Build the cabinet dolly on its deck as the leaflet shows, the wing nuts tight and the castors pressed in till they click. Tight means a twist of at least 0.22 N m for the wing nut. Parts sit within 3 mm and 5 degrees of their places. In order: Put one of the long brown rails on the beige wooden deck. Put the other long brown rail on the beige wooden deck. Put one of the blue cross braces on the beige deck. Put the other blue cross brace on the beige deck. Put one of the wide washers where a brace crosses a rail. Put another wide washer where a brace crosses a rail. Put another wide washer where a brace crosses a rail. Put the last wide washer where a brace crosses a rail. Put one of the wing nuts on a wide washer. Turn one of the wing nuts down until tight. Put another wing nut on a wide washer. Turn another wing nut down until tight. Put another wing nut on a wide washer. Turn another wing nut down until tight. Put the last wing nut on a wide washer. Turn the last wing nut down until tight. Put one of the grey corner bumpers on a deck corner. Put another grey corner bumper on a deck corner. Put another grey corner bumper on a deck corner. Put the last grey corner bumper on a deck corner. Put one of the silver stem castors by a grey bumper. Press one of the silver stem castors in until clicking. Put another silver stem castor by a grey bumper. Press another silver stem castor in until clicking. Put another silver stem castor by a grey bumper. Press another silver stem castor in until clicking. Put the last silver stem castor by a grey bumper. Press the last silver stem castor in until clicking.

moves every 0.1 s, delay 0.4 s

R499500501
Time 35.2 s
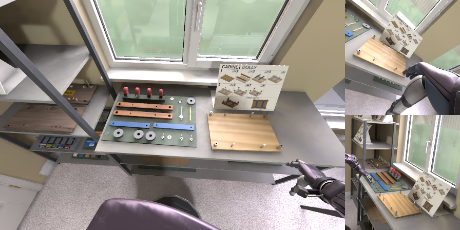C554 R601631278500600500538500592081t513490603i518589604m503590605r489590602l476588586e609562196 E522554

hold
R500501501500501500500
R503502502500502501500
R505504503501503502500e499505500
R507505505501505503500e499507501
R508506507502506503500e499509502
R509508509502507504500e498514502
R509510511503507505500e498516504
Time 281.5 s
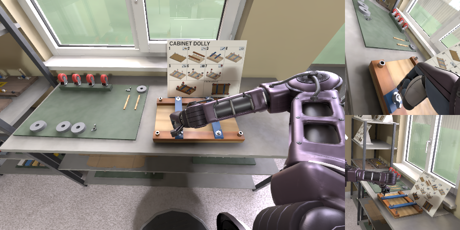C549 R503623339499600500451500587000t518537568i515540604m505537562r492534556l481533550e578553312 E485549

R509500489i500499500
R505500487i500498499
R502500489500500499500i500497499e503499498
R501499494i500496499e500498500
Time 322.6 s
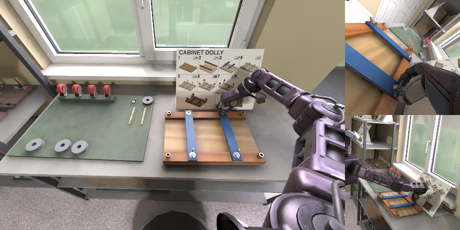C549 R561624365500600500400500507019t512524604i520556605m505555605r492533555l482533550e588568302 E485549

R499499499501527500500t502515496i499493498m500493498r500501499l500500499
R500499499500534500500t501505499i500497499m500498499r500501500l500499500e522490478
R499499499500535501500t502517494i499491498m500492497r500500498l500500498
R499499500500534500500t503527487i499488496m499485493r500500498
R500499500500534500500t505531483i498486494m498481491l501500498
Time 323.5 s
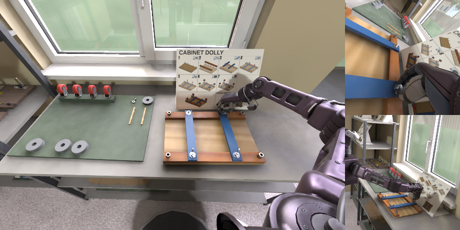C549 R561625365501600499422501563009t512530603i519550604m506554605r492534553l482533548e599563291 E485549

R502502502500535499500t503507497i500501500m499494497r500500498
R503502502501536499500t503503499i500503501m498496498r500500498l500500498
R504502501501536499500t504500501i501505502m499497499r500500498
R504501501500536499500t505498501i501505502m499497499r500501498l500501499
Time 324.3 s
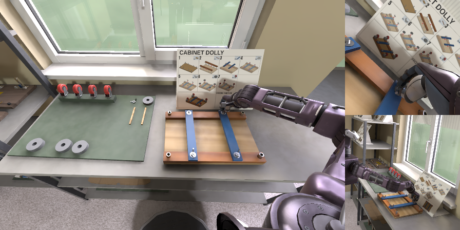C549 R560624366499600500508500600005t508533602i519548604m507554605r492534549l482534544e599563291 E485549

R504502497499515498500r500500501
R504502497499513498500t508497502
R504502496499513498500t508500501i500499499m498497499
R504502496499513499500t508503500i500497499m498495498r499501499l500501499e494498507
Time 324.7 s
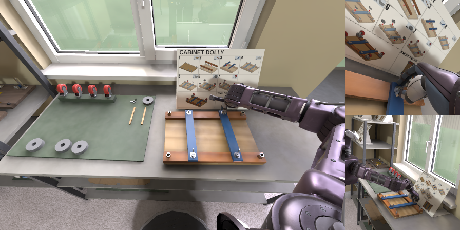C549 R560623366498600501546500589008t505532602i520552605m507554605r492535550l482534545e595564296 E485549

R504502496499512499500t508502500i500498499r499501498l500501498e494493508
R504502496499511498500t509500501m497496498e493491509
R504502496498511498500i500501500e493489509
R504502496498511499500t509499502m497496499e492487510
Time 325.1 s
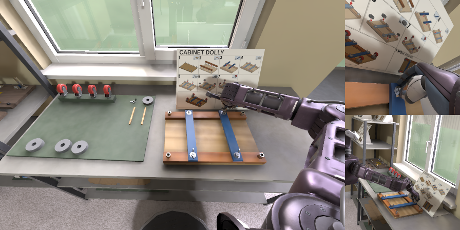C549 R560624366499600501560500580007t505533602i519551605m508554605r492535550l482534546e593564298 E485549

R504502496499511499500e492489509
R500499499500499500500e501504498
Rt510499501e504508495
hold
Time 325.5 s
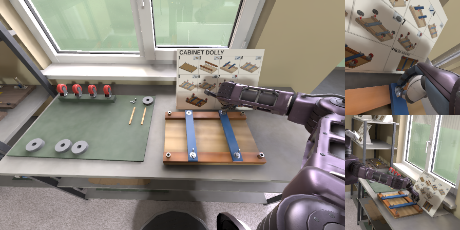C549 R560624366499600501570500572006t504534601i519550604m508555605r491536548l482535544e590560302 E485549

hold
hold
R501499497500488499500t510498502m498498499
R501499497500478499500t510496502i500501501r500500501l501500501
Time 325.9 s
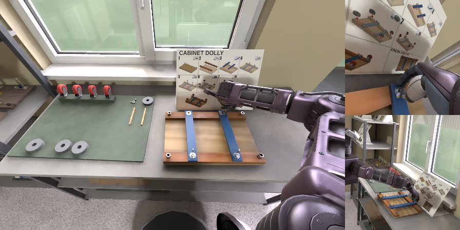C549 R559624367497600501569501572007t503533602i519550604m507554606r491536548l482535544e590561301 E485549

R501499497500483499500t509496502i500502501m499499499r500499502l501499502
Rt507495502r500499503
Rl500499502
Rm499499499r500499502l500499502
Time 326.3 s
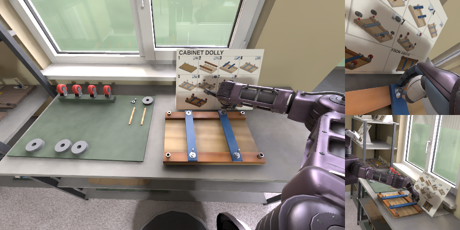C549 R560624366498600501561500580007t505532602i519550604m506553606r491536548l482535544e593560299 E485549

R499498498499500499500t506495501i500501500r500500502
R498490498l500500502
R496481498500498499500r500500502
R489477498500494499500t506494501i500502500m500500499
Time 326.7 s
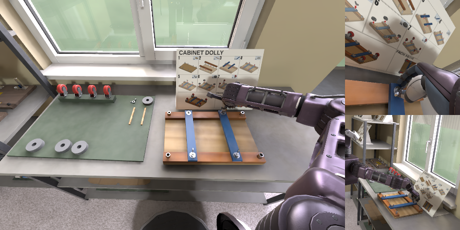C549 R560623366498600501552500585009t507532603i519552605m506554605r491534552l482533547e593560298 E485549

R482481498500489499500t503493501i500504500m500503500l501500501
R476489499500485500500t501492501i500506500m500506500r500500501
R473494498500483500500r500500501e497496504
R473496498500483499500m500503500r500500501l500500501
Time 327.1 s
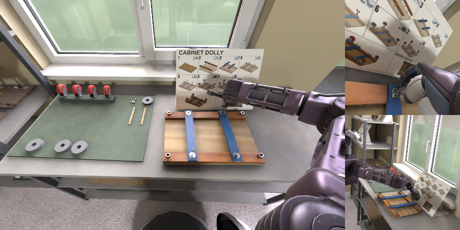C549 R558618366499600501549500587014t512527604i519553605m505553605r491534554l482533549e594559298 E485549

R476496498500485499500
R482498498500489500500
R488499499500493500500
R494499499500496500500
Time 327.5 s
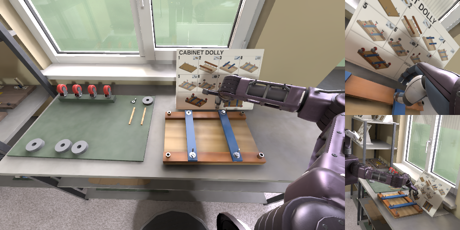C549 R548614366499600501528499596027t513520604i519559605m505559605r491534555l482533549e593557299 E485549

R497499499
hold
hold
B500501501
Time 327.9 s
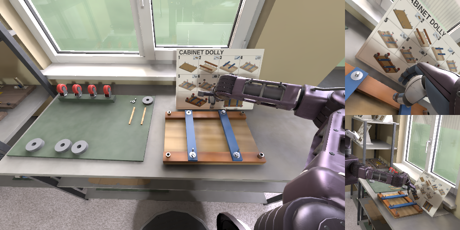C549 R542613365499600500516500599028t513519605i520559605m505559605r491534555l482533550e592557300 E485549

B502506511
B506517527
B510529545
B512537558
B512540563
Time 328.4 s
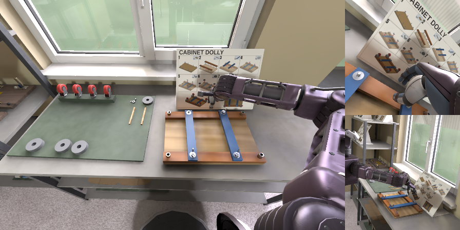C549 R542613365499600501516500599028t513519605i520559605m505559605r491534555l482533550e590557301 E485549

B512538559
B510531549
B507520532
hold
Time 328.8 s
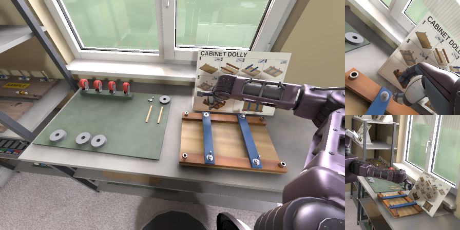C549 R542613365499600500516500599028t513519605i519559605m505559605r491534555l482533550e587557302 E485549

hold
hold
hold
hold
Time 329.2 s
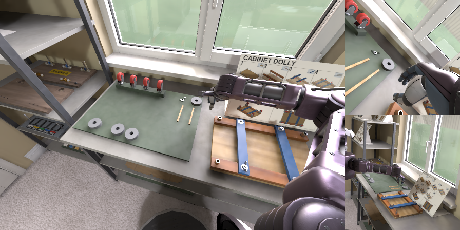C549 R543613365500600500516500599028t513519605i519559605m505559605r491534555l482533550e593557300 E485549

hold
hold
hold
R493501506500496500500
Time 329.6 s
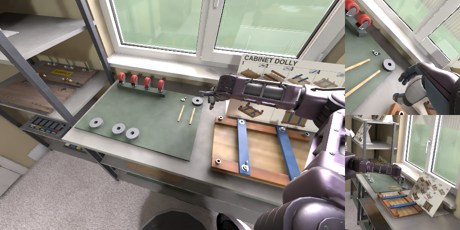C549 R542613365499600500516500599028t513519605i519559605m505559605r491534555l482533550e591557300 E485549

R485502515500490500500
R477504525500484500500
R471505532500480500500
R468505535500478500500
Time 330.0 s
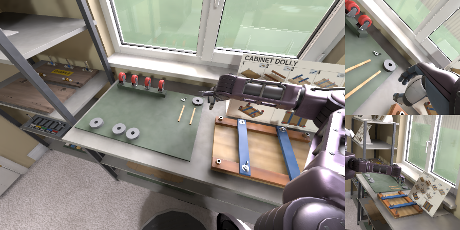C549 R542613366499600501516500599028t513519605i519559605m505559605r491534555l482533550e591557301 E485549

R466505537501477500500
R466506537501477500500
R468506535501478500500
R471505531501480500500
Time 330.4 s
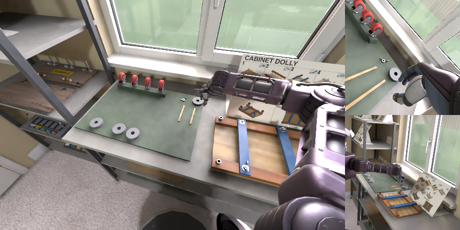C549 R532615377499600500492500600028t513519605i519559605m505559605r491534555l482533550e582558309 E485549

R476503527501483500500
R482502520501487500500
R488502513501491500500
R493501505
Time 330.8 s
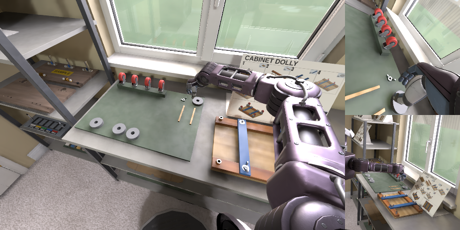C549 R519618392500600499461500592028t513519605i519559605m505559605r491534555l482533550e565561318 E485549

hold
hold
R500499499
hold
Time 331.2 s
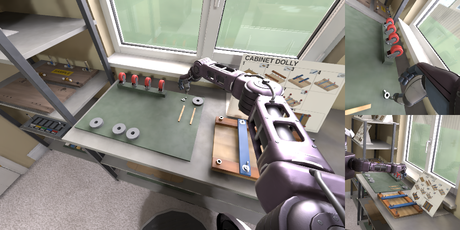C549 R513619399500600500446500584028t513519605i519559605m505559605r491534555l482533550e554565321 E485549

hold
hold
R502512496500501500500e502502499
R505524493500503500500
R505530494
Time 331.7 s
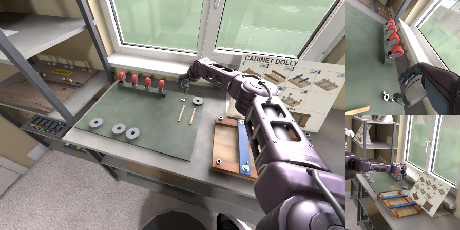C549 R513619400500600500446500584028t513519605i519559605m505559605r491534555l482533550e554565321 E485549

R502528497
R500523498
R499516498
R500508498
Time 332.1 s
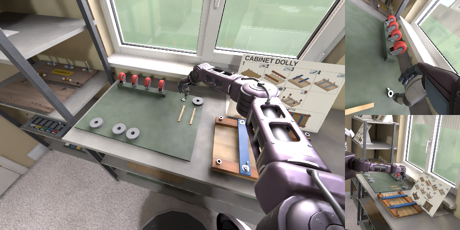C549 R514627398500600500448500585028t513519605i519559605m505559605r491534555l482533550e555567320 E485549

hold
hold
R499499499t500506500i500496500m500496500
hold
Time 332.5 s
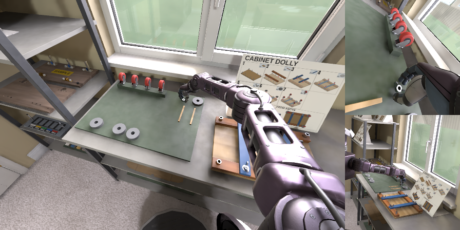C549 R514635398500600500448500586028t513519605i519559605m505559605r491534555l482533550e553572320 E485549

Rt500506500i500496500m500496500
Rt500505500i500496500m500496500
Rt500504500i500496500m500496500
Rt500505500i500496500m500496500
Rt500505500i500496500m500495500
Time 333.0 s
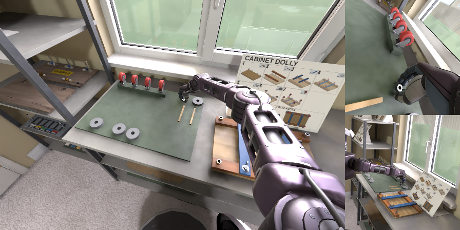C549 R514635398500600500448500586019t513524605i519556605m505556605r491534555l482533550e553572320 E485549

Rt500501500i500495500m500495500
Rt500505498i500499499m500499499
Rt501512496i499496498m500497498r500500499l500500499
Rt502519493i499494498m499495497r500500497l501500498
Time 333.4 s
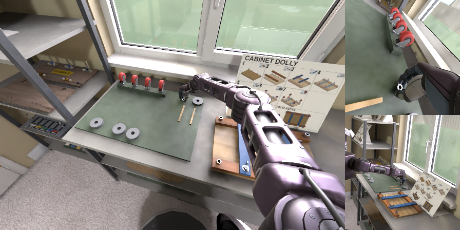C549 R514635398500600500448500586012t513527605i520552605m505552605r491534555l482533550e553572320 E485549

Rt502518493i499492497m499492496
Ri499491497l501500498
Rt501515494i498489496r500500498l501500498
Rr500500498
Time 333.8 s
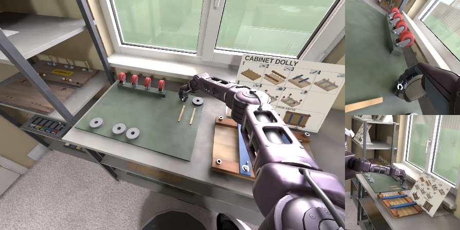C549 R514635398500600500448500585009t513530604i520552605m505551605r491534554l482533549e553572320 E485549

Rr500500498l500500498
hold
R500497499r500500498l500500498
R501486498500501500500
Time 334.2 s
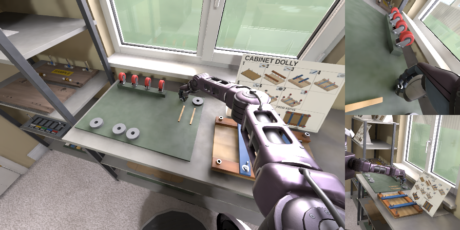C549 R514635398500600500448500586007t513531604i520552605m504551604r492534551l483533547e553572320 E485549

R504475496500503500500
R517470488500508500500r500501498l500501499
R530473478500513500500
R543476469500519500500
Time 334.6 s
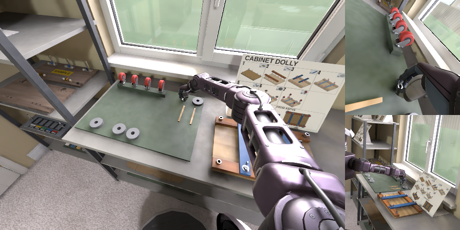C549 R515633398500600500448500586007t513531604i520551605m504551604r492534549l482533545e554571320 E485549

R550478464500522500500
R552478463500523500500e552482467
R552479463499523500500r500501499l500501499
R550480464499523500500
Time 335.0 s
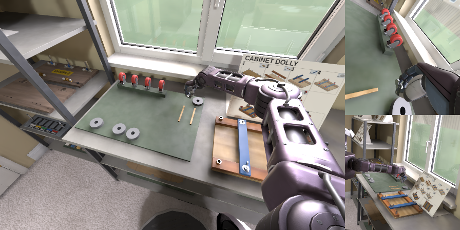C549 R526622390500600500464500593007t513531604i520551605m504551604r492535548l482534544e572562315 E485549

R547483467499521500500
R540487472499518499500
R531493477499514499500
R524497482499510500500
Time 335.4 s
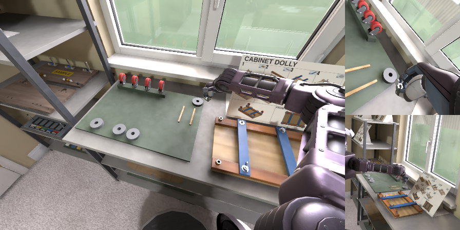C549 R547615376499600501496499600007t512531604i520551605m504551604r492535547l482535543e591557301 E485549

R521500485499509500500
R528503481499512500500
R537505474500516499500
R541507471500518499500
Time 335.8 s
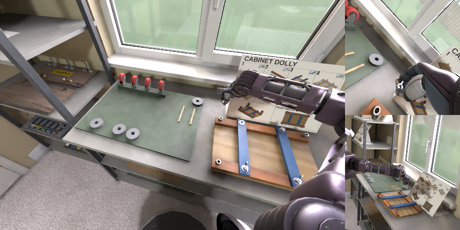C549 R561611366500600501517499599007t512531604i520551605m504551604r492536547l482535543e600556290 E485549

R538508472500517500500
R529507479500513500500
R520505485500509500500
R510503493
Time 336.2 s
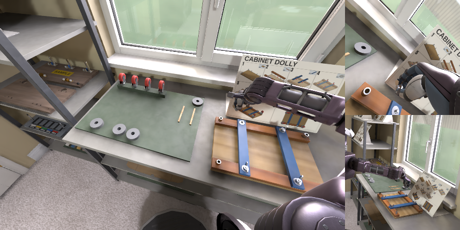C549 R575613356500600500537500593007t512531604i520551605m504551604r492536547l482535543e605555280 E485549

hold
R499500500499500499500t502514495i498488496
hold
R499499500
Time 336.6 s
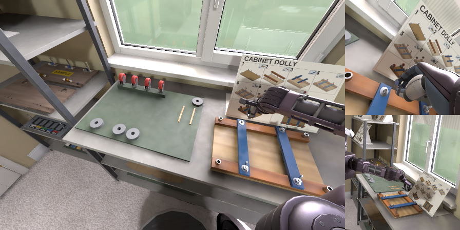C549 R584616350500600501549500587007t512531604i520551605m504551604r492536547l482535543e608555273 E485549

hold
hold
R490504500
R483510500
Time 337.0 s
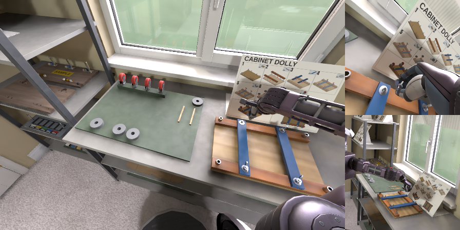C549 R584616350500600500549500587007t512530604i521550605m504550604r492536547l482535543e608555273 E485549

R483514500
R489513500501500501500
R495508500
R498502499500500500500
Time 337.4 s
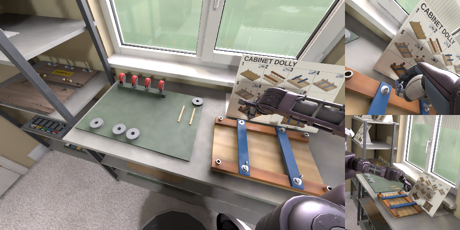C549 R581618350500600500549500587007t512530604i521550605m504550604r492536547l482535543e607556276 E485549

R499500499t503516494m501493497
hold
hold
R500501500
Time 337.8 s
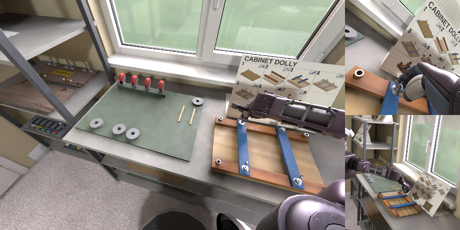C549 R578621350500600500550500587007t512530604i521550605m504550604r492536547l482535543e606556278 E485549

R500503500
R499504500
R499504500i497489495m499494498
R499504499
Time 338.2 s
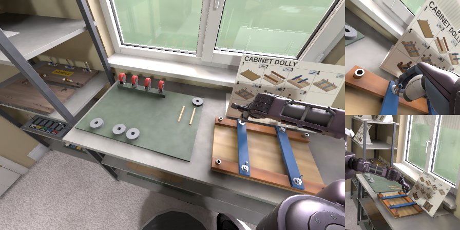C549 R578622350500600500550500587008t513530604i521550605m506550605r492536547l482535543e606557278 E485549

R499499499
hold
hold
hold
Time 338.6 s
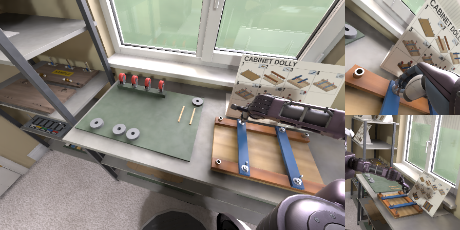C549 R579623350500600500550500587008t513530604i520550605m505551605r492536547l482535543e606557278 E485549

R499499500
hold
R499500500
R499502499
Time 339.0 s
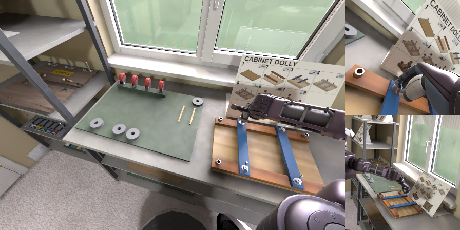C549 R579623350500600500550500587008t513530604i520551605m505550605r492536547l482535543e606557278 E485549

R499503499
R499504500m500493497
R499504500
R499504499
R499503499
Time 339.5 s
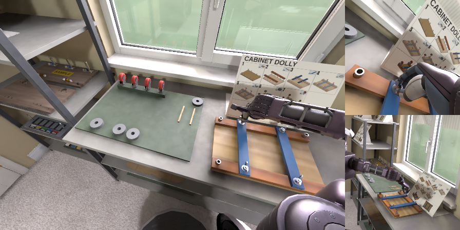C549 R579623350500600500550500587008t513530604i520550605m505550605r492536547l482535543e606557278 E485549

R499500500
hold
hold
hold
